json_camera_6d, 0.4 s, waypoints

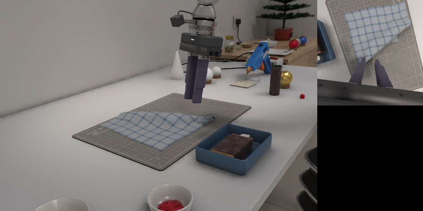R 93 -24 810, -10 96 27, -43 -29 85, 30. Camera 314, -5 -95 -32
{"arm": {"position": [0.093, -0.024, 0.810], "rotation": [-0.895, 0.030, -0.444, -0.434, -0.287, 0.854], "gripper": 0.030}}

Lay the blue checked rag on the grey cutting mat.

{"arm": {"position": [0.039, -0.036, 0.837], "rotation": [-0.590, 0.208, -0.780, -0.807, -0.185, 0.561], "gripper": 0.030}}
